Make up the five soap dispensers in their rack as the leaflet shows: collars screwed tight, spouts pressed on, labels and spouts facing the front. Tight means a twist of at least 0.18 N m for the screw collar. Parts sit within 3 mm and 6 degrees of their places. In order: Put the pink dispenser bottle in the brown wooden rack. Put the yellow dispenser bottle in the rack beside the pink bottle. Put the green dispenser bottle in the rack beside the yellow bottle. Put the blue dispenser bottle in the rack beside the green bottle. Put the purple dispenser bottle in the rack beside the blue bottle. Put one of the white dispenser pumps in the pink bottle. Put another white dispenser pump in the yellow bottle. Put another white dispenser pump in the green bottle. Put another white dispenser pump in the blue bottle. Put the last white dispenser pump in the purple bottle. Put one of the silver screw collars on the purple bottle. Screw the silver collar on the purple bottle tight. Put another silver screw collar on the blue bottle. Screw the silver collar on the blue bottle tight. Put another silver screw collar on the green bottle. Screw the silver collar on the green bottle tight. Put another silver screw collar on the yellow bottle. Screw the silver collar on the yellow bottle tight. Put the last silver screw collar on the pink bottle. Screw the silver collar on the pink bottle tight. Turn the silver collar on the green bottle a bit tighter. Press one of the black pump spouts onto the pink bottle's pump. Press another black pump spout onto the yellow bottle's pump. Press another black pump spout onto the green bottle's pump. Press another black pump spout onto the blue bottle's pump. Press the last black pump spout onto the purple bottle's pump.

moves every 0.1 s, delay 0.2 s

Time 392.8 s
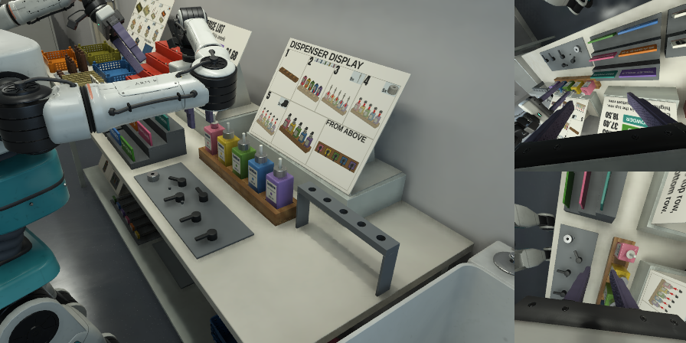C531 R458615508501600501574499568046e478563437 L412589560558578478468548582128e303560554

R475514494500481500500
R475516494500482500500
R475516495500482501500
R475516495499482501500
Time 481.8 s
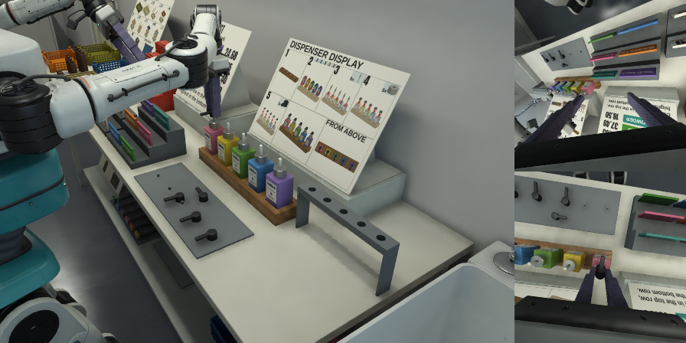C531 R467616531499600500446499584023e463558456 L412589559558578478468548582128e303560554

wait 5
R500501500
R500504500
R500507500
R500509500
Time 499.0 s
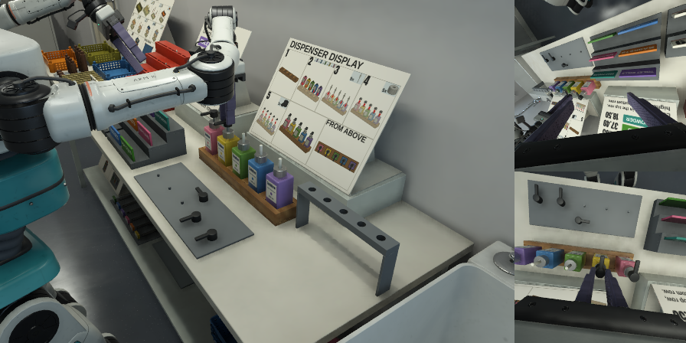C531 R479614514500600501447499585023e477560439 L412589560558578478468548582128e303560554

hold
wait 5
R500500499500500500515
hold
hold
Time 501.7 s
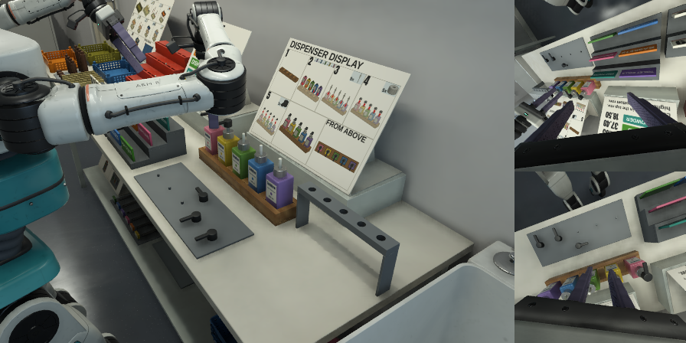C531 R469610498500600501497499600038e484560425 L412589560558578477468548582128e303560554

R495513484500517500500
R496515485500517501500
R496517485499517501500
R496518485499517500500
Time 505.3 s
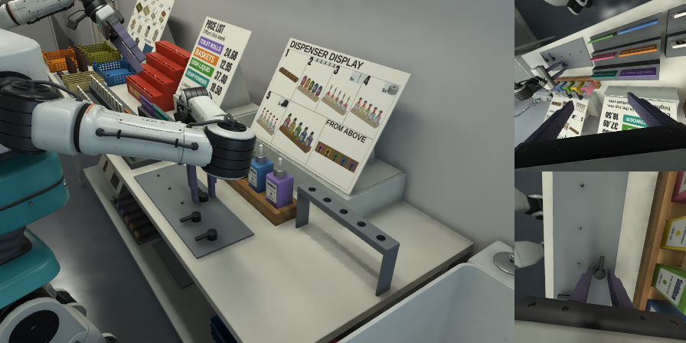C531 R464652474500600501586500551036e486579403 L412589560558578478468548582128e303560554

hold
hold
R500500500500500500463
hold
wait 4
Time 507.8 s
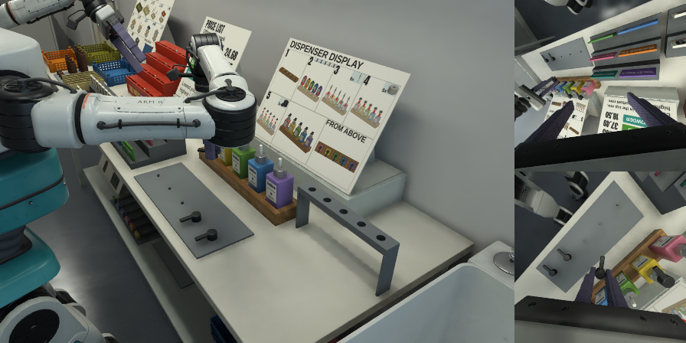C531 R472622482500600501528499596023e487565410 L412589560558578478468548582128e303560554

R507485507500482500500
R508486507500482499500
R509486508500482499500
R511488509500482500500
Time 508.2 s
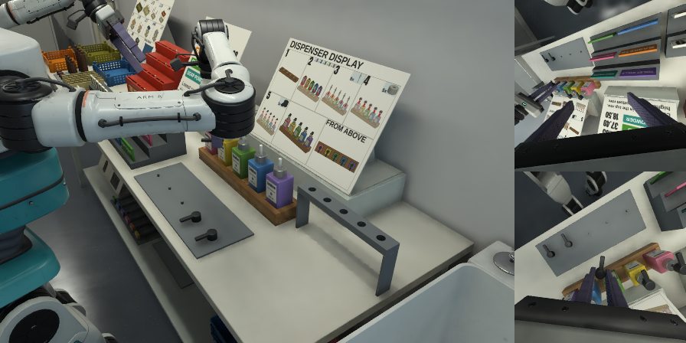C531 R475615485500600500500500600023e487563413 L412589560558578478468548582128e303560554

R513491511500482500500
R517493513500483500500
R521496515500483499500
R522500516500483499500
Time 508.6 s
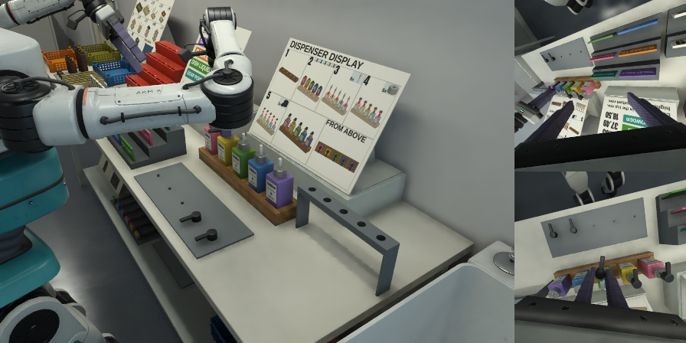C531 R480610490500600500472500596023e486560418 L412589560558578478467548582128e303560554

R520502514500485499500
R512506509501490499500
R505509504501495499500
R502506501500498500500
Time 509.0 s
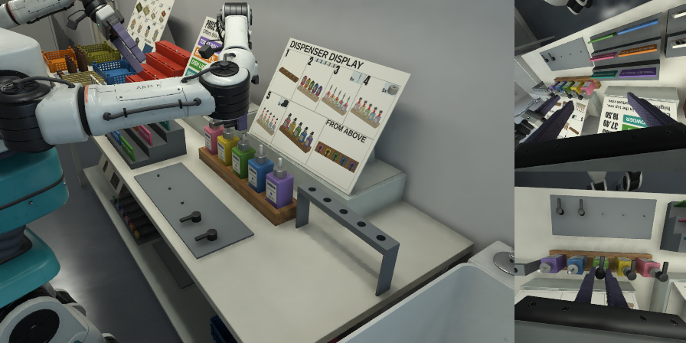C531 R489610496500600500451500587023e484560423 L412589560558578478467548582128e303560554

R500502500
hold
hold
hold
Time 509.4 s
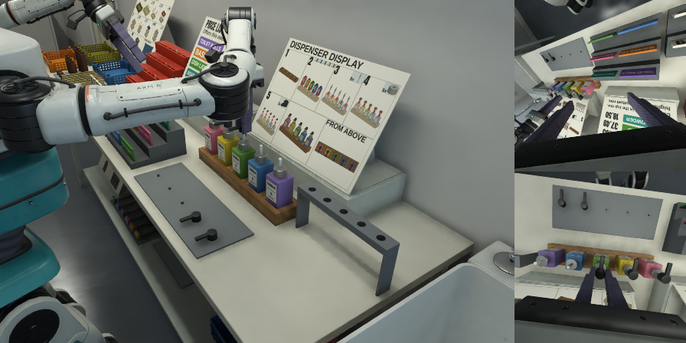C531 R490612497500600500448500585023e484561423 L412589560558578478468548582128e303560554

R500501500500499500500
R500503499
R500504499
R500504500501500501500
R500504500
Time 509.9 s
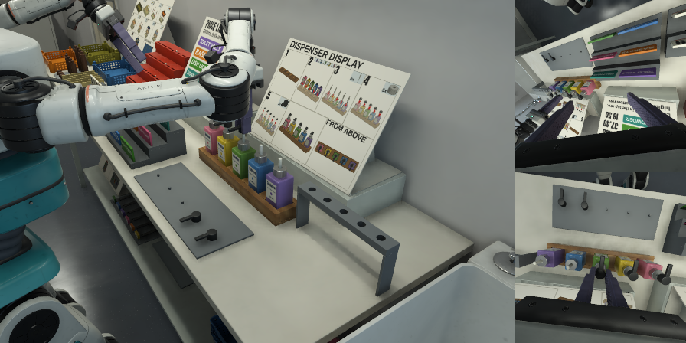C531 R490613497500600500447500585023e485561423 L412589560558578478468548582128e303560554

R500504500500500500500
R500505500
R500506500
R500505500
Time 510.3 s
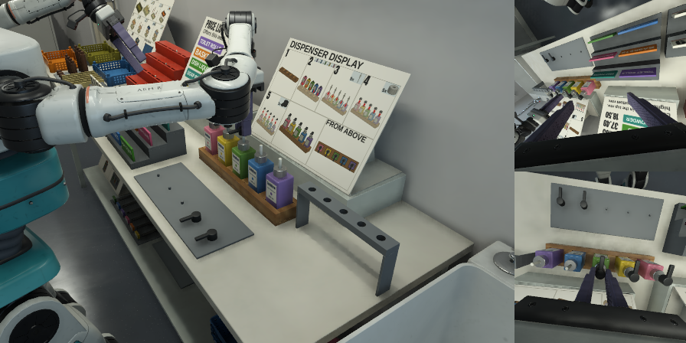C531 R490615497499600501447499585023e485562422 L412589560558578478468548582128e303560554

R499504500
R499504500
R500500500
hold
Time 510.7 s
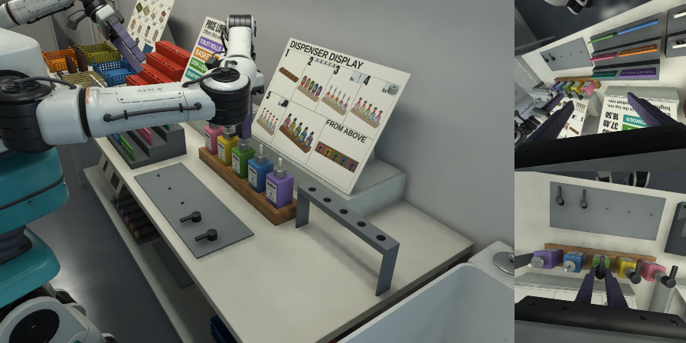C531 R490616497500600501447499585023e485563422 L412589560558578478468548582128e303560554

hold
hold
hold
hold
hold
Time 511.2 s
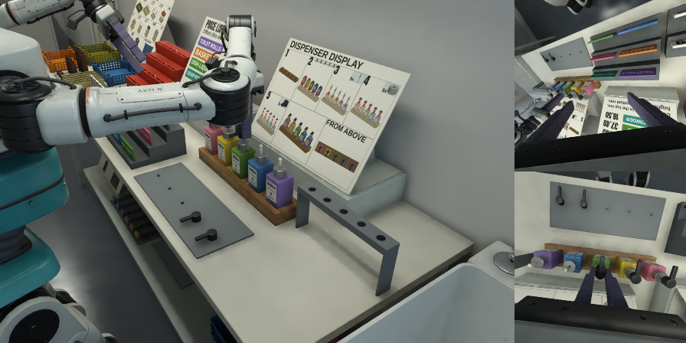C531 R490617497500600501447499585023e485563422 L412589560558578478468548582128e303560554

R500502500
R499504500
R499507500
R500508500
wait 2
R499509499
hold
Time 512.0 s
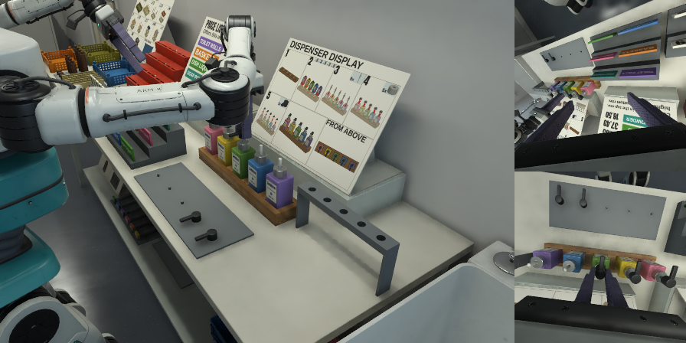C531 R490617497500600501447499585023e485563422 L411589559558578478468548582128e303560554

R499508499
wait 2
R500502500
R500504499
R499503499
R499501499
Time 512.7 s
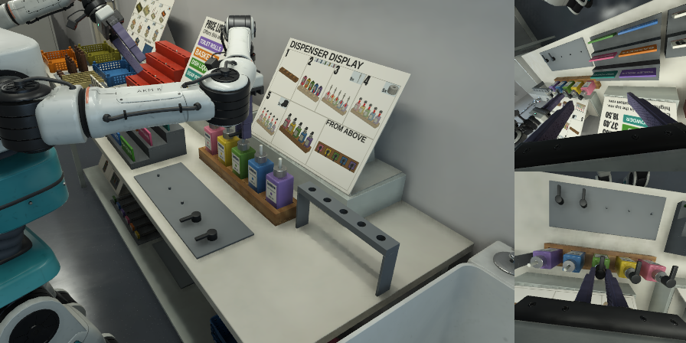C531 R490617497500600501447499585023e485563422 L412589560558578478468548582128e303560554

R500499499
R500497500
hold
R499498500
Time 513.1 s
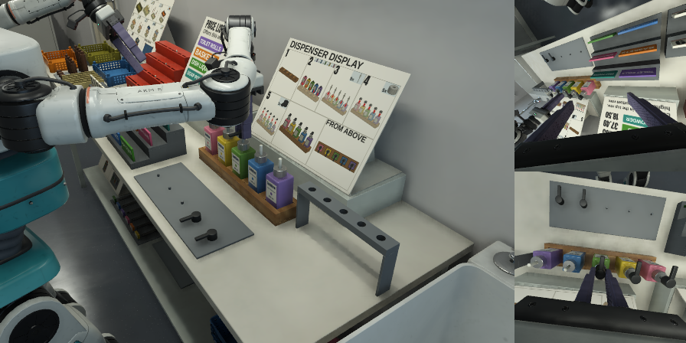C531 R490616497499600501447499585023e485563422 L412589560558578478467548582128e303560554

hold
hold
hold
R500500500
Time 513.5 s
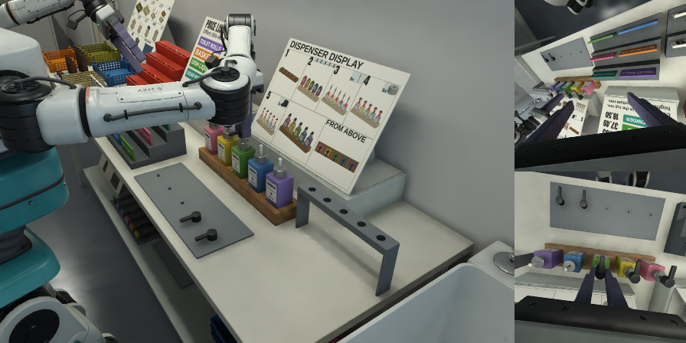C531 R490616497499600501447499585023e485562422 L412589560558578478468548582128e303560554

R500501500
hold
R500502500
hold
R500502500
hold
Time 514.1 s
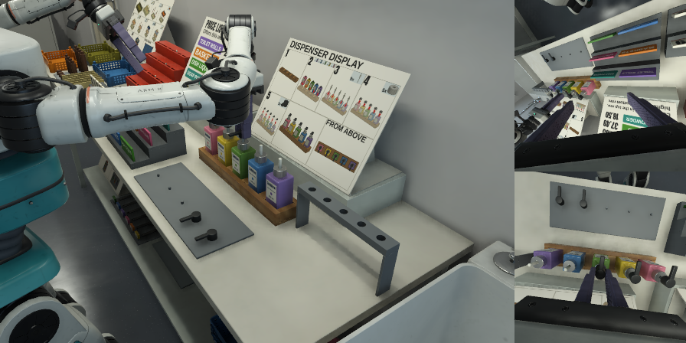C531 R490616497499600501447499585023e485563422 L412589560558578478468548582128e303560554

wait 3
R499501499500500500515
hold
R500501500
hold
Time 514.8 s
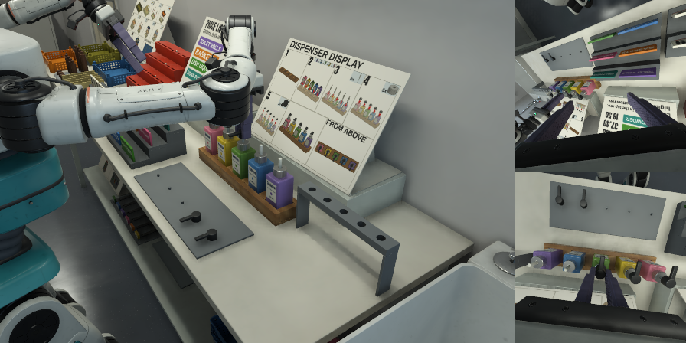C531 R490617497500600501447499585023e485563422 L412589560558578478468548582128e303560554

hold
hold
hold
hold
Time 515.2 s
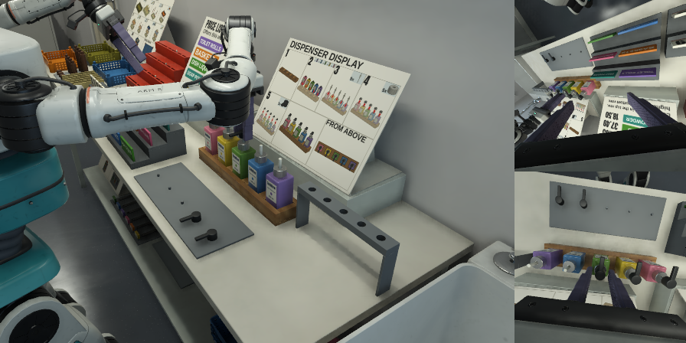C531 R490617497499600501447499585038e485563422 L412589560558578478468548582128e303560554

R500493500
R499485499
R495480493
R490481485
R484489476
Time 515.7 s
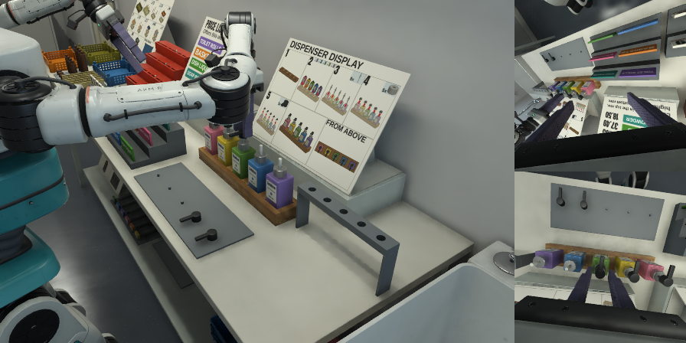C531 R489613496499600501447499585038e485561421 L412589560558578478468548582128e303560554

R478499470
R478507468
R479513467499500501500
R480518469
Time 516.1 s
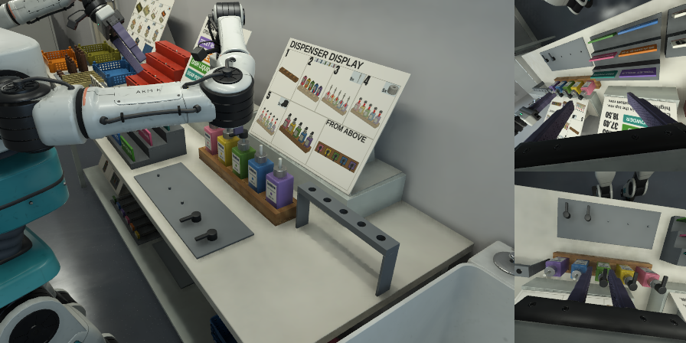C531 R480610483500600501447499585038e487561410 L412589560558578477468548582128e303560554

R482522471
R483525472
R483526473
R483525473
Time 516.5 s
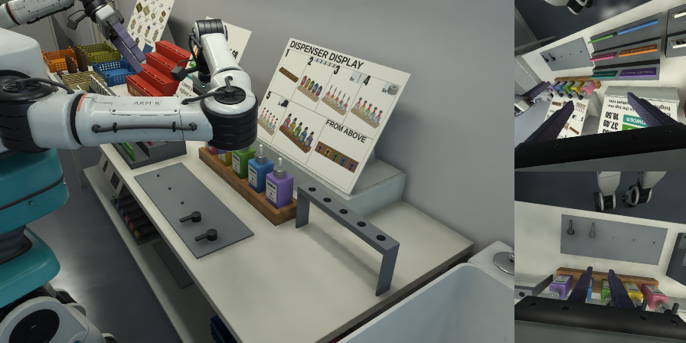C531 R473618472500600501447499585038e488566397 L412589560558578477468548582128e303560554

R483525474
R484526475
R485528477
R490530484
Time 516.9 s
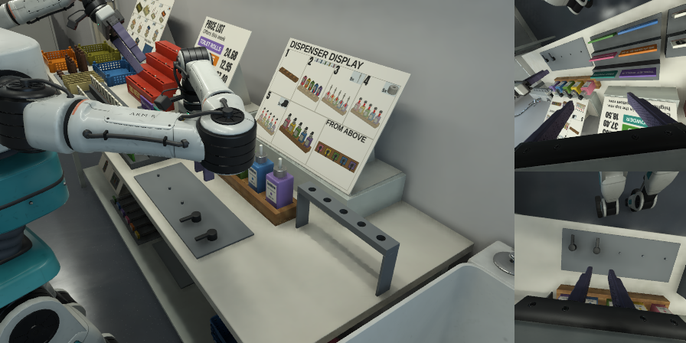C531 R465629460500600501447499585038e487569386 L412589560558578477468548582128e303560554

R495530492
R498523497
R500515499
R500507499
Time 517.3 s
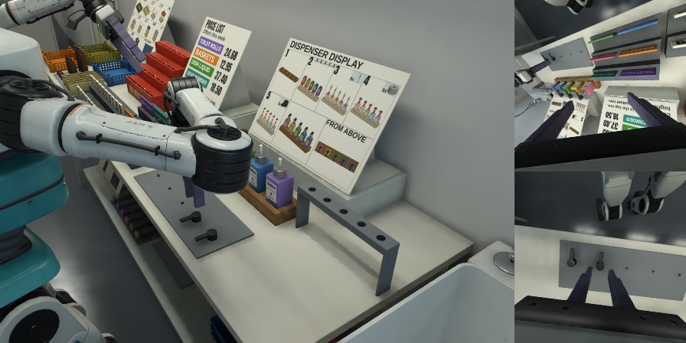C531 R461642454499600500447499585038e485573382 L412589560558578478468548582128e303560554

hold
R500500500
hold
hold
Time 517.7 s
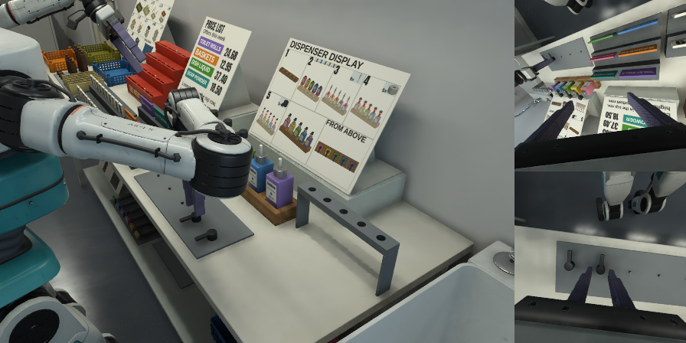C531 R462645454499600500447499585038e485574382 L412589560558578478468548582128e303560554

R500502500500499500500
R500505500
R499506500500499500503
R499505500
R500505500
R500506500500500500495
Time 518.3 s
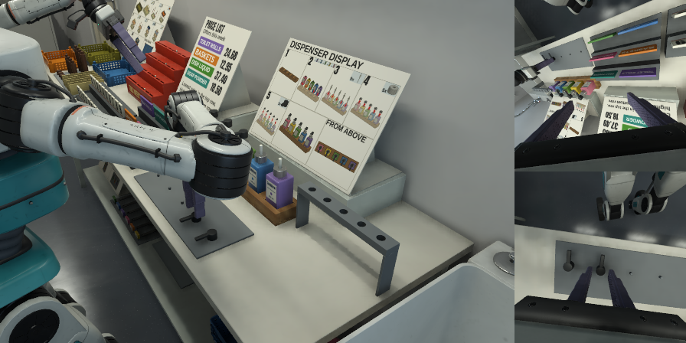C531 R461647454499600500446499584039e485574382 L412589560558578478468548582128e303560554

R500506500
R500505500500499500500e501498501
R500505500500499500505
R500505501
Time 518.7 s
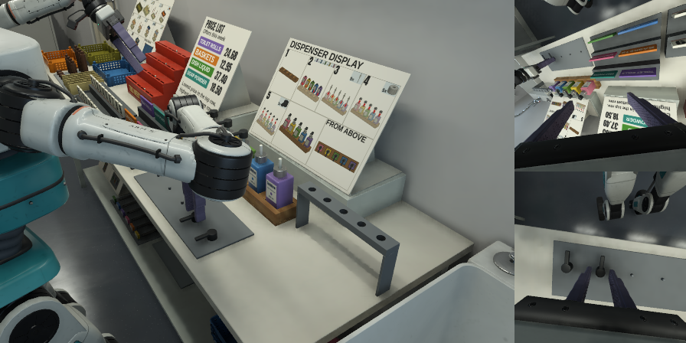C531 R461649454499600500446499584036e485575382 L412589560558578478468548582128e303560554

R500505501
R500503500
hold
hold
